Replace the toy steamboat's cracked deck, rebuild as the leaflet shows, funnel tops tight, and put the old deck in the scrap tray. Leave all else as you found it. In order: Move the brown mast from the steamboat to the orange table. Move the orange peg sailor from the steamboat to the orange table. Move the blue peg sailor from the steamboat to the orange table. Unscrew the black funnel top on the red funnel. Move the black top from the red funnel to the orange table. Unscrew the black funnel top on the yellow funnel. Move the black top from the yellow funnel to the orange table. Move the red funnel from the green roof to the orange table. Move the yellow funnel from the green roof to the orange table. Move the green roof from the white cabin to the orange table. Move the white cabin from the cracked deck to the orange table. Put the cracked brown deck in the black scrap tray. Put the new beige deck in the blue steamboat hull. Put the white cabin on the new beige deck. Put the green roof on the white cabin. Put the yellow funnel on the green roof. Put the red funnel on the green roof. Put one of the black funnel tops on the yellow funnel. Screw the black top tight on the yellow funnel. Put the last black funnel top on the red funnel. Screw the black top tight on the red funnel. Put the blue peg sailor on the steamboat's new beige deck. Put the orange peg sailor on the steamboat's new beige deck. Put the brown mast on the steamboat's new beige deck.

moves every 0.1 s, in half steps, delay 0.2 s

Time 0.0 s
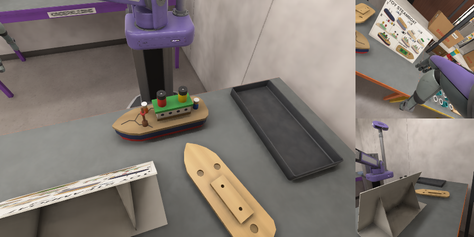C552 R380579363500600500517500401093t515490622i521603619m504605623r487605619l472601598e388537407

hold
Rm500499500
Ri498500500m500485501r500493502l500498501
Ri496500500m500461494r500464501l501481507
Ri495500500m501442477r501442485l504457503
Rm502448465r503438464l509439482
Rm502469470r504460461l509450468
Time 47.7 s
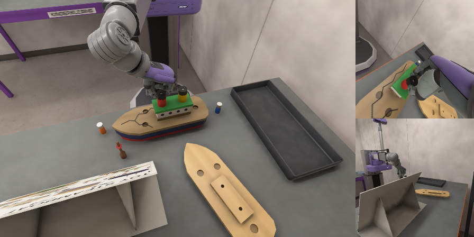C552 R488603354500600499577501563022t514529622i524566623m507566623r492528564l483531557e470552358

R498498502500514500500i500501500m500501500r500500499
R498498502500542500500t500499500i500501500m500501500r500500499
R498498502500568500500t500497500i500503500m500503500
R497498504500594500500t500493500i500506500m500506500r500500503l500500503
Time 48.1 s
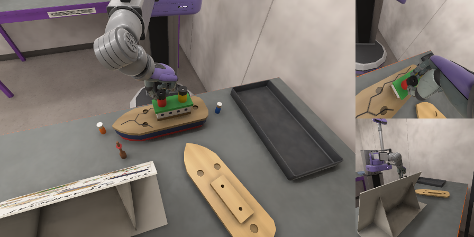C552 R488603354500600500577500564025t514528622i524568623m506568623r492528565l483531557e469552359

R499498504498612500500i500505500r500499505l500500505
R499498504498622498500t501497500r499502509l499501510
R500498502498624498500r499502507l500501506
R500498502498622500500r499501504
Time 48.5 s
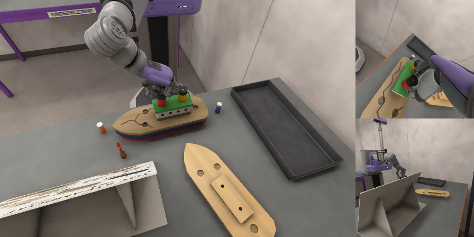C552 R488603354499600500600501504037t514521622i524573623m506573623r493528568l483531560e462552377

R500498502498622500500r500501503l500501502
R500498502498622500500r500501503l500501502
R500498502498622500500l500501502
R500496502496620501500r500501502l500500504
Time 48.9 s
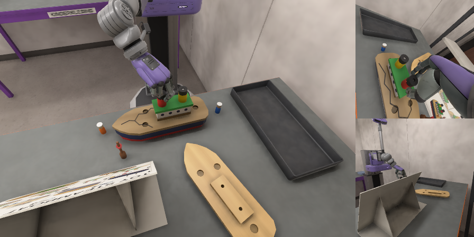C552 R488604354500600502570501429037t515522622i524574623m506574623r492530575l482532566e469552398

R500496502496622501500l500500504
R502496500498620502500
R502496500497620504500
R500496498497622504500
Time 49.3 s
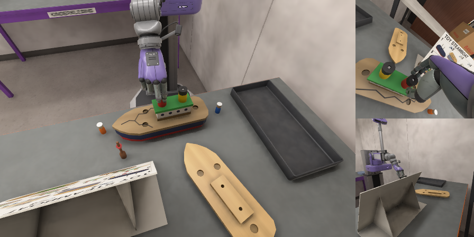C552 R488604354501600502494502400037t515522622i524574623m506574623r492531578l482532570e485552407

R500496498497622504500
R498498498500622502500
R498498500502622502500t500502500i500499500m500498500
R500498500502622502500t500505500i500495500m500495500
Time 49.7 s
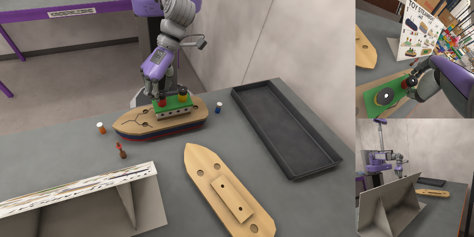C552 R488604354501600500423501437037t515522622i524574623m506574623r492531578l482532570e502552397

R500498500502622502500t500505500m500495500
R500498500502622502500t500505500i500495500m500495500
R498498500502616500500t500504500i500495500m500495500
R498498500504576501500t500499500i500495500m500495500
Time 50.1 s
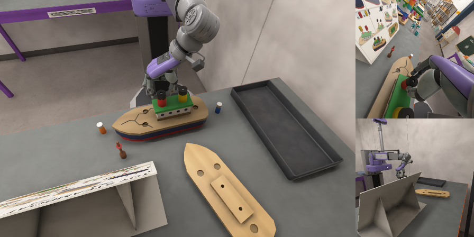C552 R488604354501600499401501515029t515526622i524569623m506569623r492531578l482532570e509552376

R498498502504532501500t500499500i500495500m500495500
Ri500495500m500499500
Rt501507498i499498499m500497498
Rt501512497i499496499m499494498r500499496l501500497
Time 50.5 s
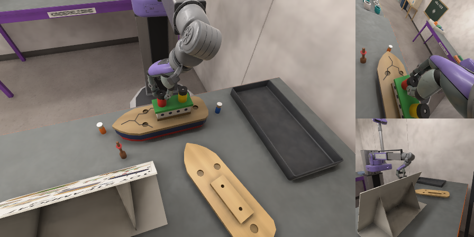C552 R488604354500600500417500556025t515525622i524565623m507566624r492531578l482532570e507553366

R500498500500476500500t501514496i498495498m499493497l501499496
R498498502498434500500t501510498i499495499m499494498r500499496l502499496
R498498502498398500500r500499496l502499496
R500496502500384500500t500511497i499494499m500494498r500499496l502500496
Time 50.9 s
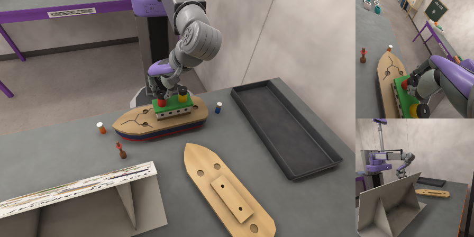C552 R488604354500600500411500546022t515528622i524564623m506566623r492531575l482532567e509553371

R498498502500382500500t499512496m500493497r500499496l501499496
R498498502498382500500t498513496i499493498r500499496l501499496
R498498502498380500500r500499496l500499496
R498498502498380500500m500494498r500499496
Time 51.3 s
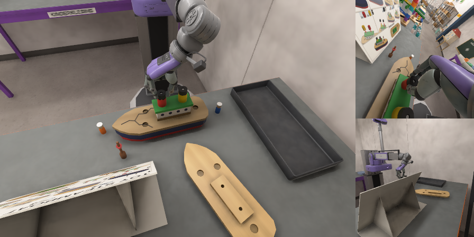C552 R488604354501600501404501471021t516528622i523563623m506565623r492529571l484531562e505552392

R497496504496380499500i499494499r500499496
R497496504496380497500r500499496l500501499
R497498504496382497500
R496498501498382498500
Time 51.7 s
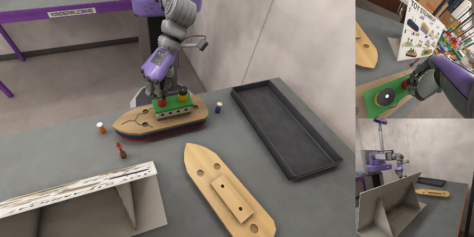C552 R488604354500600501456501410021t516528622i524564623m506565623r492528567l483530558e491552405

R496498501498382498500
R496498499498380498500t497512496r499501498l500500499
R496498499498380498500
R496498499498380498500
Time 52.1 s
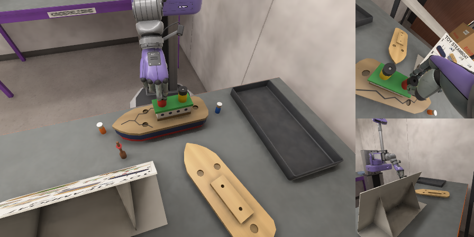C552 R488604354499600501535501406021t516529622i524564623m506566623r492528566l483531558e473552402

R496498499499380496500
R496498499501382496500
R498498498502380498500
R498498498502382498500
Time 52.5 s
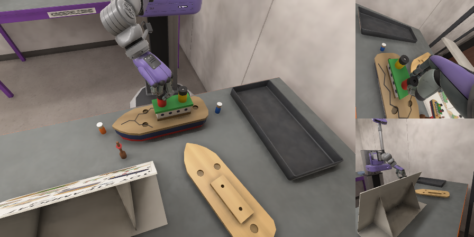C552 R488603354499600499592500462021t515528622i524563623m506566623r492528565l483531556e463552384

R498498498502382498500
R498498498502380500500
R498498498502404500500t499506498i500497499m500497499r500500499
R500496498502442500500t500499500i500499500m500499500r500499500
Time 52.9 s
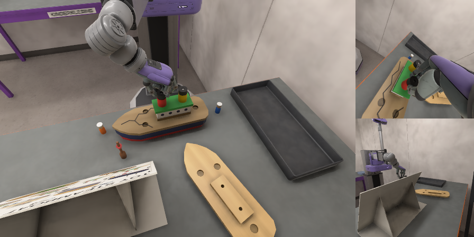C552 R488603354500600499591500540021t515528622i524563623m506566623r492528565l483531556e467552363

R500498500502480500500i500501500m500501500r499500500
R500498500502504500500t499499500r500501500
R500498500500528500500t499499500i499501500m500501500r500501500
R500498500500554500500m500502500
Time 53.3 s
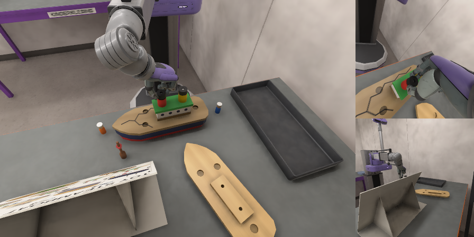C552 R488603354500600500572500569024t516527622i524565623m506567623r492528565l483531556e471552358

R498498502500582500500t499495500i500505500m500505500l500500501
R498498502500604500500t500494500i500509499m500506500r500501506l500501505
R497498504498616500500t500496500i500509499r500501507l500499507
R497498504498620500500i500504499r500501505l500501507
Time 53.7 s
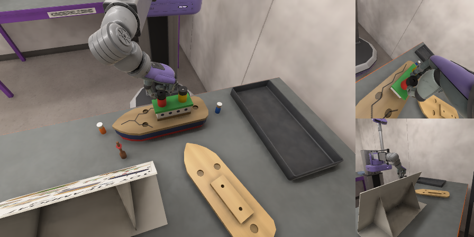C552 R488603354499600500594501533030t515524622i524568624m506570623r492529565l483531557e464552368

R499498504498620498500r500501503l500499506
R500498502498620500500m501500500r500501503l500500505
R500498502498622500500l500500505
R500498502496622501500r499501503l500501503
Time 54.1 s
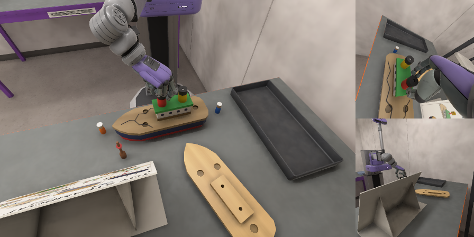C552 R488603354500600502589501454038t515521622i524574623m506573623r492530573l482531565e465552390

R499498504496620501500r499501503l500501502
R499496504498620502500l500501502
R500496502498622502500r500500502l500501502
R500496500497622504500l500501502
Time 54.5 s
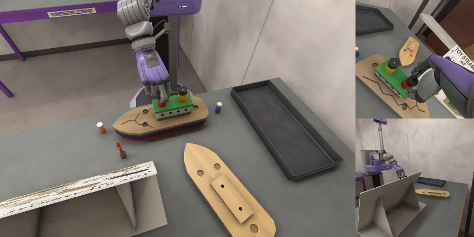C552 R488604354501600501525501403038t515521622i524574623m507573623r491531577l482531568e478552405

R500498500497620504500
R500498498499622504500
R498498498499622504500
R498496500501622504500
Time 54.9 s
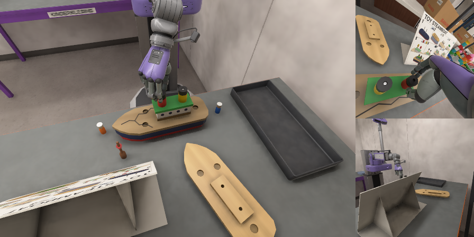C552 R488603354502600500446501416037t515521622i524574623m507573623r491531579l482532570e497552403

R498498502502622502500t500504500i500498500m500496500
R498498500502620502500t500505500i500496500m500494500
R500498500504622503500t500505500
R500498500504622501500t500504500i500497500m500494500
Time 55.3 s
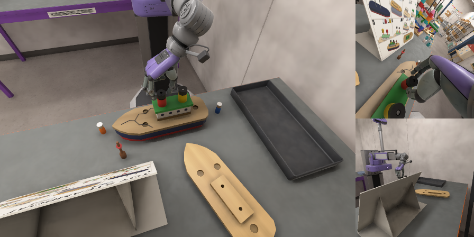C552 R488603354501600499401501484034t515523622i524573623m507571623r491531579l482532570e508552384

R498496500504598501500t500504500i500497500m500494500
R498496502504552501500t500504500i500497500m500499499
Rt501500500i500497500
Ri500497500
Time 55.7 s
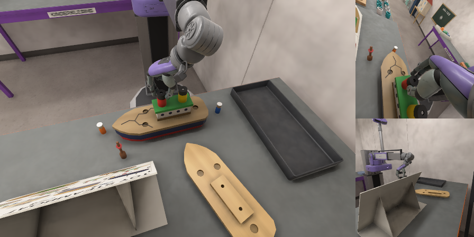C552 R488603354500600499415501553026t514527622i524569623m507567624r491531579l482532570e508552367

R498498502i500497501
Ri500496500
Rt500506499i499500500m499498500r500500499
Rt501512497i499498499m499496499r500499496l501500497
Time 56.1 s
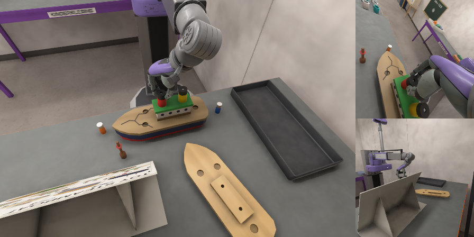C552 R488603354500600500417500556026t515526622i524566623m507567622r491531579l482532570e507552366

Rt501514496i499497499m499495499l502499496
R498498502500492500500t501510497m500497499r500499496
R497498504500454500500t501510497i500495499m500495499r500499496l502500496
R497498504500414500500r500499496l501499496
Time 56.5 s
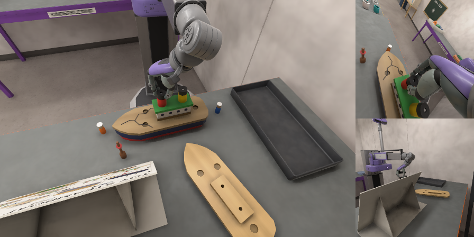C552 R488603354500600500417500555023t515528622i524566623m506566623r491531576l483531567e508552366

R497498504498388500500r500499496
R495498503498382500500t500511497i499495499r500499496l501499496
R495498503498380500500t500513496i499494499m500495498r500499496l501500496
R498498502498382500500t500515496r500499496
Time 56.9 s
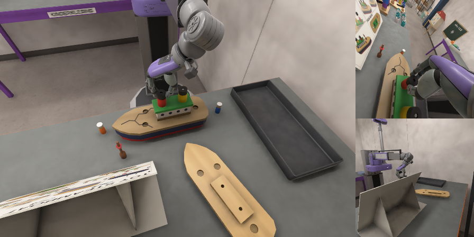C552 R488603354501600500400501500023t515528622i524566623m506565623r492529572l483530562e508552385

R498498502498382500500r500499496l500500498
R495498503498380500500r500500496l500500498
R496498501496380499500i499493498m500495498r500500496l500501499
R496498501496380497500
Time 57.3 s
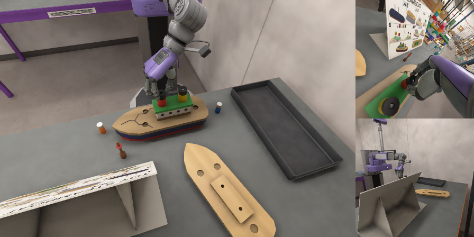C552 R488603354500600502431501427022t516529622i524566623m506565622r492528568l484530558e497552402

R496498501498382498500
R496498501498384498500t499513496m500494498r500500497
R496498499498382498500
R496498499498382498500
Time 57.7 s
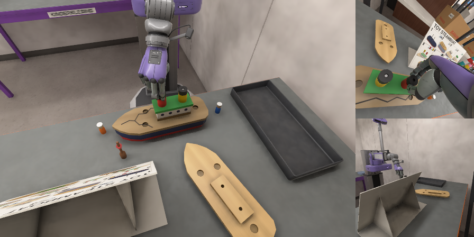C552 R488603354499600502506502400022t516530622i524567623m506566622r492528566l483531557e479552406

R496498499499380496500
R496498497499380496500
R498498498501380496500
R498498500502382498500
